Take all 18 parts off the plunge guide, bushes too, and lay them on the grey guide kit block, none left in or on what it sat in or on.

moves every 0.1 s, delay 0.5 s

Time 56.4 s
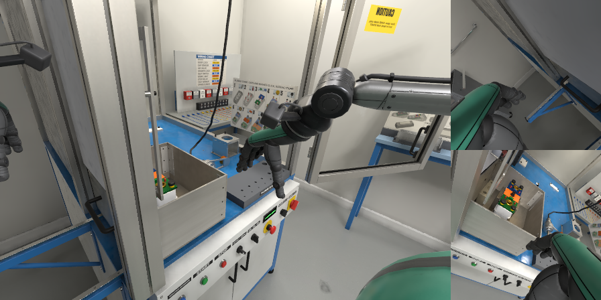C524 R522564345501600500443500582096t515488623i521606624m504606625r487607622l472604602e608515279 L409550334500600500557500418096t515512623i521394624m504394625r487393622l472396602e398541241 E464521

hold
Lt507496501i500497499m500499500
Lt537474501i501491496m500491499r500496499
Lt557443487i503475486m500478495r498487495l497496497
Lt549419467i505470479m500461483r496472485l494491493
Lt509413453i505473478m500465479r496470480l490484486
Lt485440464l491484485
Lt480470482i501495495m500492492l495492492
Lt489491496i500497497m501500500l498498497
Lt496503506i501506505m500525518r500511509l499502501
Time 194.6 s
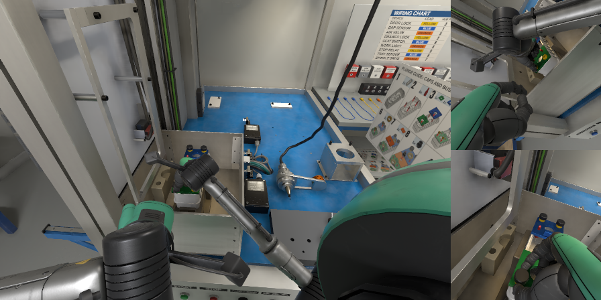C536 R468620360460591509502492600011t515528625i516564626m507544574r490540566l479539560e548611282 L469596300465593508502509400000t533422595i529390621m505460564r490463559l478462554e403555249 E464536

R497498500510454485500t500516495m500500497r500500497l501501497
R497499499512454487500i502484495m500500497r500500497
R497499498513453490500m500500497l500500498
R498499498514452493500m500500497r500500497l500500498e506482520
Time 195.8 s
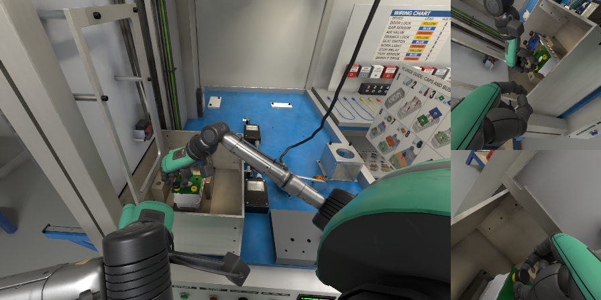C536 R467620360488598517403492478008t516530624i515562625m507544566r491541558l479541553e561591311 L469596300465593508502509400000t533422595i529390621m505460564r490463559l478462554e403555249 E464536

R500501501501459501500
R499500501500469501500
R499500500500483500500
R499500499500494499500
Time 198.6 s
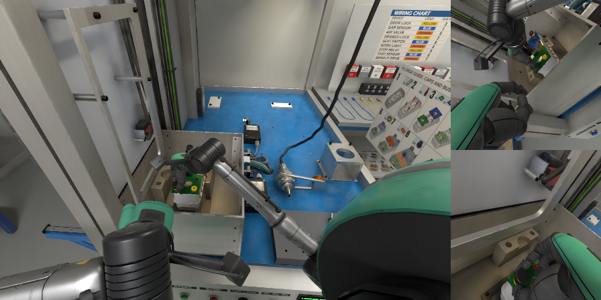C536 R467619360468595501476491597015t515526624i515568626m506544572r490540566l478539559e552609288 L469596300465593508502509400000t533422595i529390621m505460564r490463559l478462554e403555249 E464536

hold
R499500500501499499500t500503500i500496500
R499500500501498498500t499505500i500494500
R499500500500496498500i500494500
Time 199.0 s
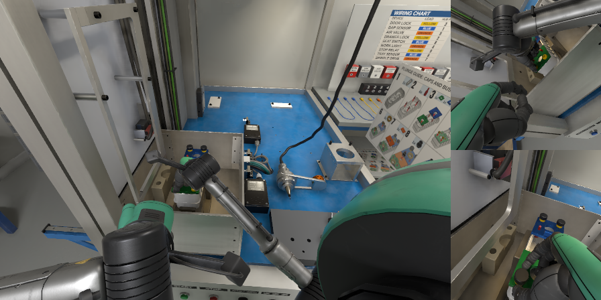C536 R468619360459591510506492600015t515526624i515568626m506544574r490540566l478539560e547612281 L469595300465593508502509400000t533422595i529390621m505460564r490463559l478462554e403555249 E464536

R500500500500493498500t499500500i501494500
R500500501500485495500t501504499i501494498m500500499
R499500502501475492500t501510497i502489496m500500497r500501498l501501498
R497500501504465488500t501516495i502484494r500500497
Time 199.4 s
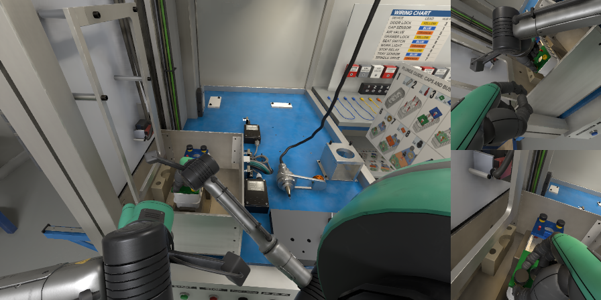C536 R467619360460591510505491600012t515528625i515564626m506544574r490540566l478539560e547612282 L469595300465593508502509400000t533422595i529390621m505460564r490463559l478462554e403555249 E464536

R496499501507458484500t501516495m500500497r500500497l501500497
R496499500510454484500m500500497r500500497l500500498
R497499499512453487500m500500497r500500497l500500498
R498500498513453491500m500500497r500500497l500500498
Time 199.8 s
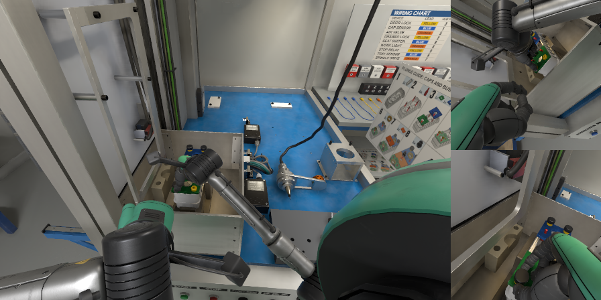C536 R467620360466594502481492598010t516529624i515562626m506544573r490540565l479539559e551609287 L469595300465593508502509400000t533422595i529390621m505460564r490463559l478462554e403555249 E464536

R499500498513453494500
R500500498513453496500m500500497r500501497l500501498
R500500498514453498500
R501501498514452501500t500515496m500500497r500501498l500501498
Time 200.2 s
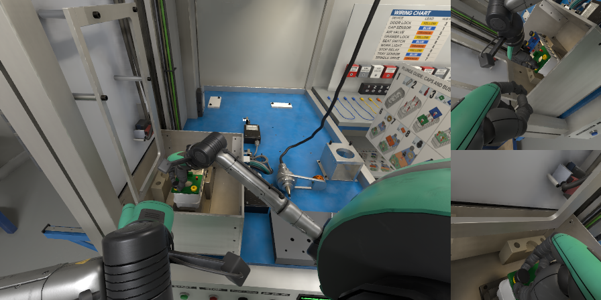C536 R467620360489599500423492564009t516530624i515562625m506544570r490540561l479540556e558600302 L469595300465593508502509400000t533422595i529390621m505460564r490463559l478462554e403555249 E464536

R502501498513452504500
R502501499508452504500i503485495m500500497r499501498l500501498
R502501501504451502500
R501501502502450502500
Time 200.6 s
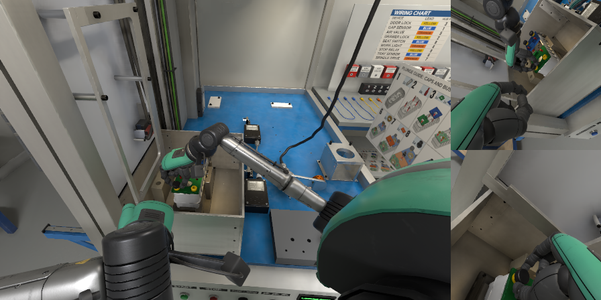C536 R467620360492599514400492497009t516530624i515562625m507544566r490541558l479541553e561592310 L469595300465593508502509400000t533422595i529390621m505460564r490463559l478462554e403555249 E464536

R500501502501451502500r500502499
R500501502500459501500
R500501501500469500500
R500501500500483499500
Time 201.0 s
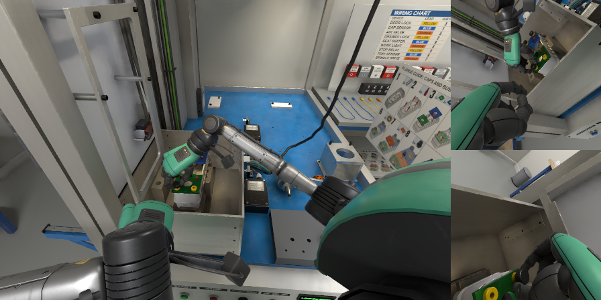C536 R467620360475596515428493431009t516530624i516562625m507545563r490542556l478542551e554586317 L469595300465593508502509400000t533422595i529390621m505460564r490463559l478462554e403555249 E464536

R499501500501494499500
hold
hold
R500499499500504500500t500511497i501488496
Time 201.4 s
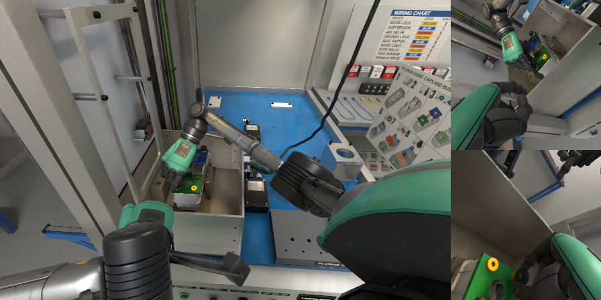C536 R467620360468595498481492402009t516530624i516562625m507544563r490543555l478542551e536577324 L469595300465593508502509400000t533422595i529390621m505460564r490463559l478462554e403555249 E464536

R499498498500510500500t500504499i500496499
R499499498500521502500t500499500i500501500
R500499498501532503500i500502500
R501499497502544503500t500499500i500503500
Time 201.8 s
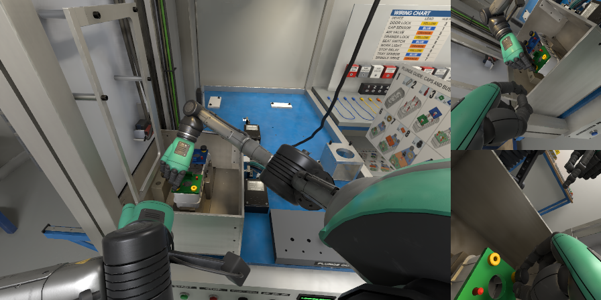C536 R467620360469595497487492401009t516530624i516562625m507544563r490543555l478542551e534575324 L469595300465593508502509400000t533422595i529390621m505460564r490463559l478462554e403555249 E464536

R500500497502553502500t501498500i500503500
R499499497499556500500
R498499498495555499500t500499500i500502500m500499503r500498502l500499502e527514479
R497499500490554499500t499500500i499501500m500499507r500499503l500499503
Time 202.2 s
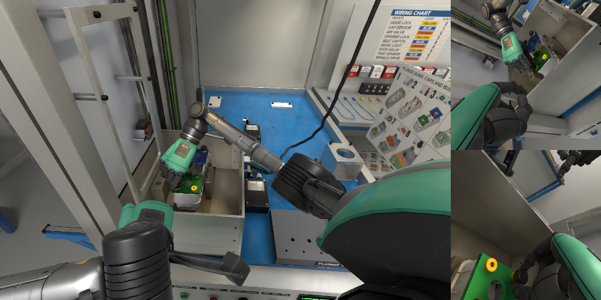C537 R467619360468594507458493410011t516528624i516564626m507544563r490543555l478542551e545582321 L469595300465593508502509400000t533422595i529390621m505460564r490463559l478462554e403555249 E464536

R497499502486555500500i499501500m500499508r500498507l501498506
R498500503484555503500m500500506r500500505e489518484
R500500504483554506500m500500502r500499503l500500503
R502500503482553511500m500500502r500500502l500500502
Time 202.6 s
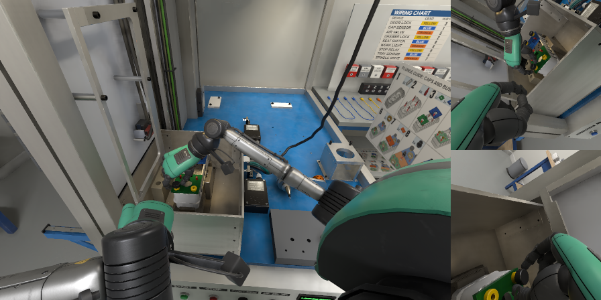C536 R467619359484595527406493468014t516526624i516567625m507544563r490543556l478541551e563591311 L469595300465593508502509400000t533422595i529390621m505460564r490463559l478462554e403555249 E464536

R503500502483553515500m500500502r500500502
R504502501485552519500r500500502
R505502500489551522500m499501502r500500502l501500501
R504502499494543518500
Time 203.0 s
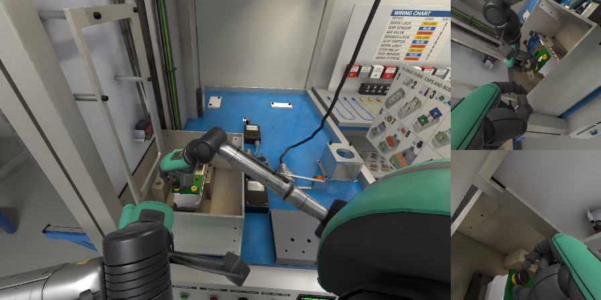C536 R467619360494600507418491557014t515526625i515568626m507543571r490541562l478540557e560598304 L469596300465593508502509400000t533422595i529390621m505460564r490463559l478462554e403555249 E464536

R503502498497533512500r500499501
R501502499499519506500r500499501
R500502500500507501500
hold
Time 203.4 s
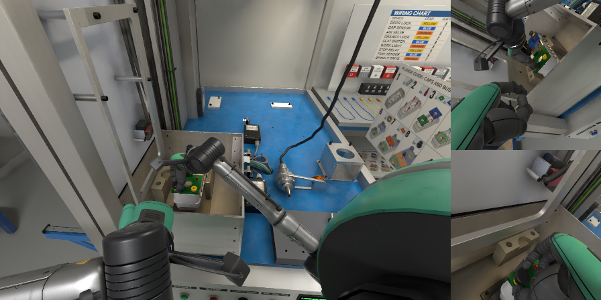C536 R467619360469595501475491596014t515526625i515568626m506543573r490541565l479539559e552608289 L469596300465593508502509400000t533422595i529390621m505460564r490463559l478462554e403555249 E464536

hold
R500500499500499500500t500503500i500497500
R499499499500498500500t500505500i500495500
R499499500500496499500t500505500i500494500
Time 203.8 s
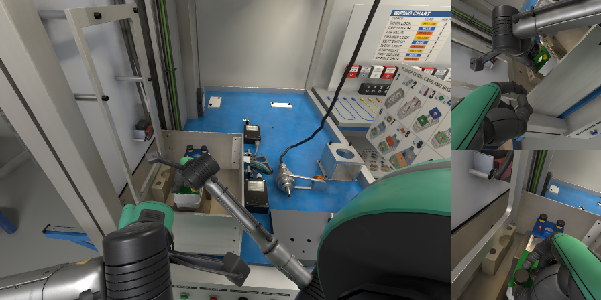C536 R468619360459591510507492599015t515526625i515568626m506544574r490540566l479540559e547612281 L469596300465593508502509400000t533422595i529390621m505460564r490463559l478462554e403555249 E464536

R500499501500493498500t499502500i500494500
R500500502500484495500t500504499i500495499
R499500502501474492500t501510497i502490497m500500498r500501498l500500499
R498499502504465488500t501516495i502485495m500500497r500500497l500500497
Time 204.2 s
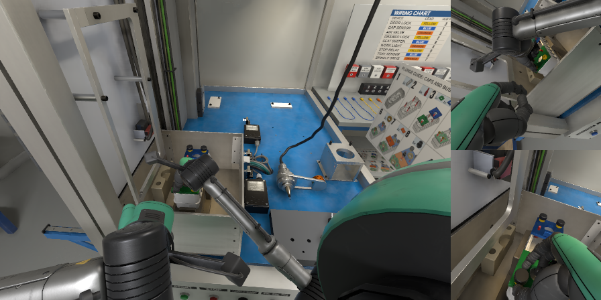C536 R467619360460591510505492600011t515528625i515566626m506544574r490540566l479540559e547612281 L469596300465593508502509400000t533422595i529390621m505460564r490463559l478462554e403555249 E464536

R496499501507458485500t501516495i503485495r500500497
R496499500510455485500t500517495i502484495m500500497r500500497l501500498
R497499499512454487500m500500497r500500497l501501498
R498500499513453490500m500500497r500500497l500501498
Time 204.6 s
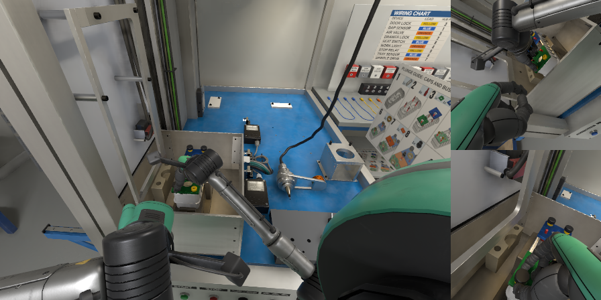C536 R467620360465594501481492598009t516530625i515563626m506544574r490540566l479540559e551609287 L469596300465593508502509400000t533422595i529390621m505460564r490463559l478462554e403555249 E464536

R498500498514452493500m500500497r500500497l500500498
R499500498514452496500m500500497r500500497l500500498e504485517
R500501498514452499500
R501501498514452502500m500500497r500501498l500501498
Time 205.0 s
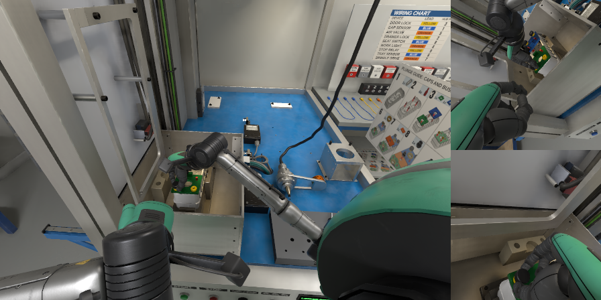C536 R467620360488599499424491565008t516530624i515562626m506544570r490540562l479540556e558600302 L469596300465593508502509400000t533422595i529390621m505460564r490463559l478462554e403555249 E464536

R502501499513452504500
R502501500509451504500m500500497
R501501501505450503500i503484494m500501498r499501499l500501499
R500501502502450502500
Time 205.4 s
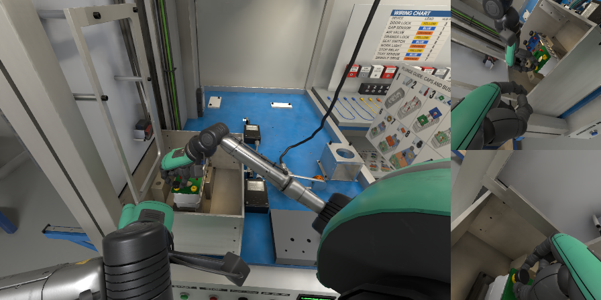C536 R467619360491599514400492497008t516530624i515562626m506544567r490540558l479540553e560592310 L469595300465593508502509400000t533422595i529390621m505460564r490463559l478462554e403555249 E464536

R500501502501451502500
R499501501500459501500r500502499
R499500501500469500500
R499500500500483500500
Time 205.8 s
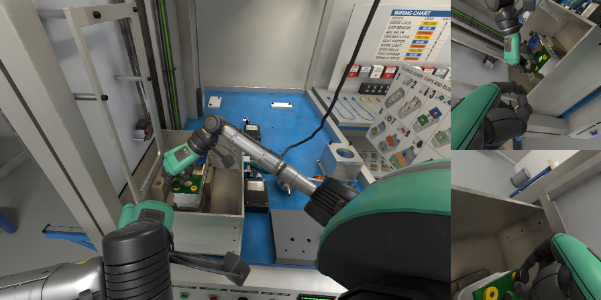C536 R467619360473595513435492424008t516531624i515562626m506545563r490541557l478542551e553587317 L469595300465593508502509400000t533422595i529390621m505460564r490463559l478462554e403555249 E464536

R499500499500494500500
hold
hold
R499499498500504500500t499512496i502488496
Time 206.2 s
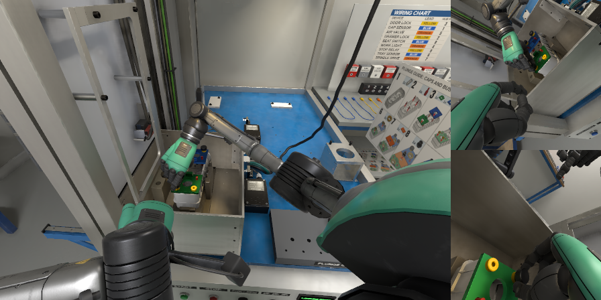C536 R467619360468595498481491402008t516531624i516563625m506545563r490543556l478542551e536577324 L469595300465593508502509400000t533422595i529390621m505460564r490463559l478462554e403555249 E464536

R499498498500509500500t500504499i501496499
R499498498501520501500t500499500i500501500
R499499497501533502500i499502500
R500500497501545502500t500499500i499502500
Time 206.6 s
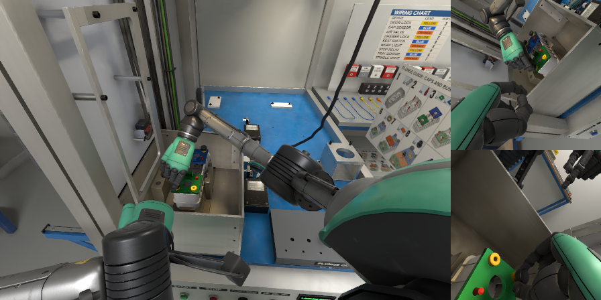C536 R467619360468595496486491401009t516531624i516562625m506545563r490543556l478542551e534575324 L469595300465593508502509400000t533422595i529390621m505460564r490463559l478462554e403555249 E464536

R501500497501553502500t500499500i499503500
R500499497498556500500t501498500i500503500
R498499498493556498500e526515479
R496499501489556498500t500499500m500498503r500498504l501498502
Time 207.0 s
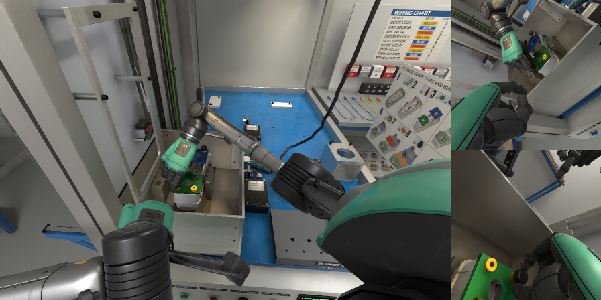C537 R467619360468594507457493410012t516528625i516564625m506545563r490543556l478542551e545582320 L469595300465593508502509400000t533422595i529390621m505460564r490463559l478462554e403555249 E464536

R496500502485555500500t499500500m500498507l500499503
R499500503483555503500m500498507r500498507l501498506e491517484
R501500503483554506500i499500500m500498504l500499504
R502500503483553510500m500499503r500500504
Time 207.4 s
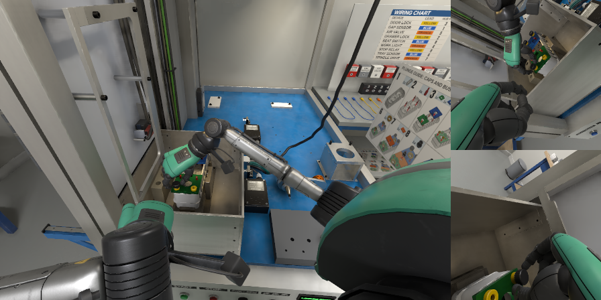C536 R467619360484596525405492469015t516526625i516567625m506545563r490543556l478542551e562591311 L469595300465593508502509400000t533422595i529390621m505460564r490463559l478462554e402555249 E464536

R503501502483553515500m500500502r500500502l500500502
R504502501486552519500r500500502
R505503500489550520500m500501502l500500502
R504503498494543517500r500500501
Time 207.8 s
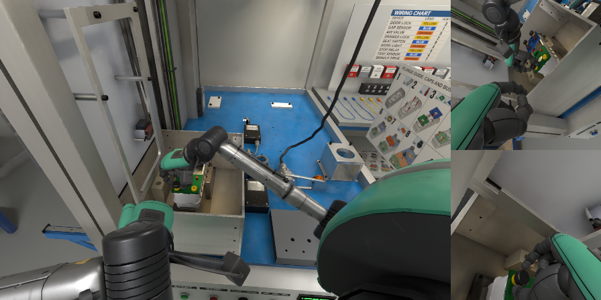C536 R467619360494599508414490550014t515526625i516567625m506542570r490541563l479540556e560598303 L469595300465593508502509400000t533422595i529390621m505460564r490463559l478462554e403555249 E464536

R503503498497532511500
R501502499499518505500m500501502
hold
hold
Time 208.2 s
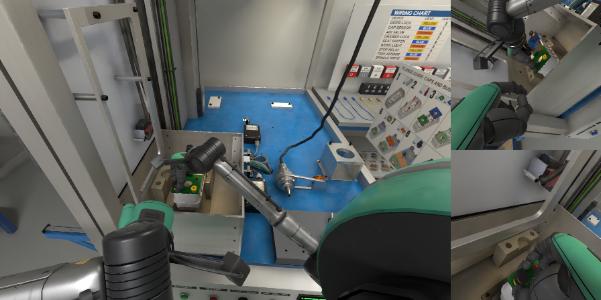C536 R467619360468595501476491597014t515526625i515568625m506542572r490541565l478540558e552608289 L469595300465593508502509400000t533422595i529390621m505460564r490463559l478462554e403555249 E464536

hold
R500500500500499499500t499504500i500497500
R500500500500498499500t499506500i500495500
R500500500500496499500t500506500i501494500
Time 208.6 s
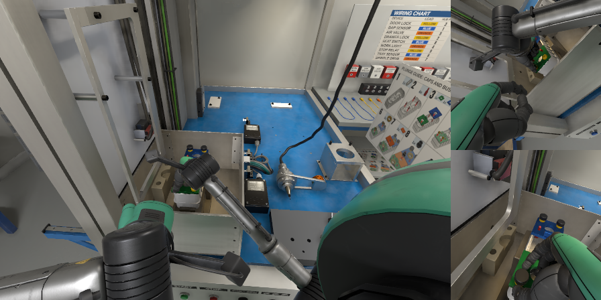C536 R467619360459591510507492599015t515526625i515568625m506543574r490541566l478540559e547612281 L469595300465593508502509400000t533422595i529390621m505460564r490463559l478462554e403555249 E464536

R500500500500493498500t500501500i500494500
R500500502501484495500t500505499i500496499
R499500502502474492500t501511497i502490497m500500498r500500499l501500499
R498499502504465487500t501517495i503485495m500500497r500500497l501500497
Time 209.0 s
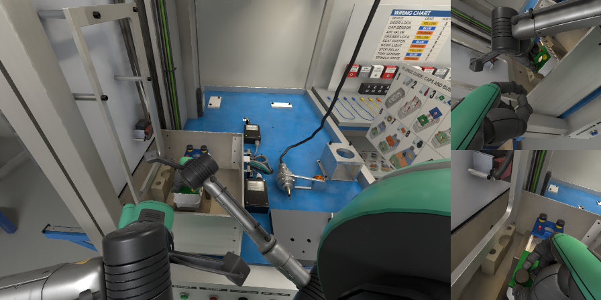C536 R467619360460591509505492600011t515528625i515565626m506543574r490541566l478540559e547612281 L469595300465593508502509400000t533422595i529390621m505460564r490463559l478462554e403555249 E464536

R497499501507458484500t500518494i502484494m500500497
R496499500510454485500t500518494i502483494m500500497r500500497
R497499500511453487500m500500497r500500497l501500498
R498499499513453490500m500500497l501501498
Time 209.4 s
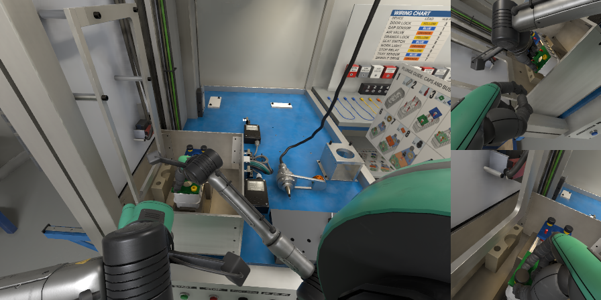C536 R467619360468595500475491596009t516530625i515563626m506544573r490541565l479540559e551609287 L469595300465593508502509400000t533422595i529390621m505460564r490463559l478462554e403555249 E464536

R498500498514453494500m500500497r500500497l500501498e507483520
R499500498514452497500
R500500498514452499500t499518495m500500497r500501497l500500498
R501500498514452501500
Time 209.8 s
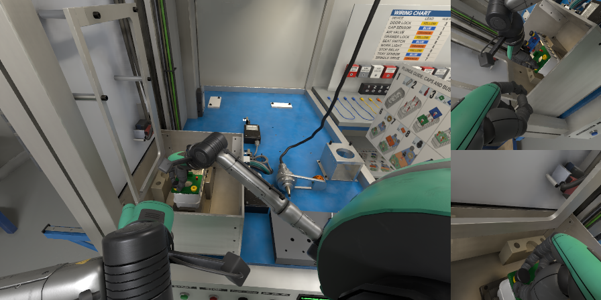C536 R467619360489599499424492564008t516530625i515563625m507544570r490540562l479540556e558600302 L469595300465593508502509400000t533422595i529390621m505460564r490463559l478462554e403555249 E464536

R501501499513452503500m500500497l500501498
R501501500509451504500m500500497r499501498
R501501501504450504500
R501501502501449503500
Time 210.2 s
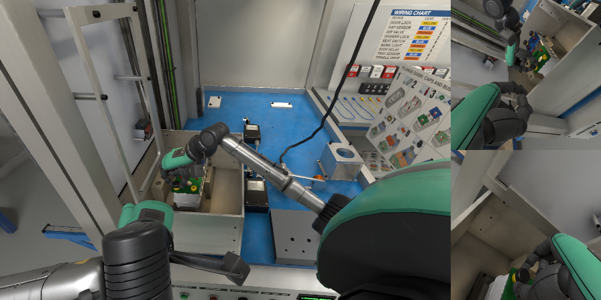C536 R467619360491599514400492497008t516531625i515563625m507544567r490541559l479541553e561592310 L469595300465593508502509400000t533422595i529390621m505460564r490463559l478462554e403555249 E464536

R500501502501451502500
R499501501501459501500
R499500500500469500500
R499500500500483500500
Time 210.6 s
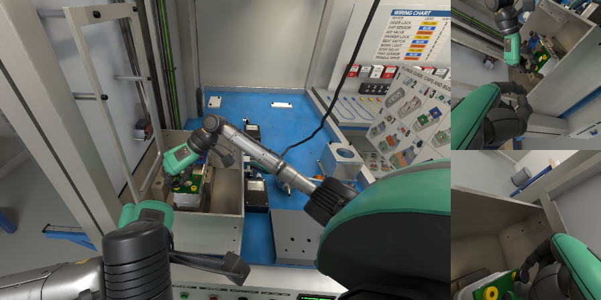C536 R467619360475596515429492430008t516531625i515563625m507544563r490542556l478542551e553587317 L469595300465593508502509400000t533422595i529390621m505460564r490463559l478462554e403555249 E464536

R499500499500494500500
hold
Rt498517494m500501500r500501500
Rt498513496i502487496
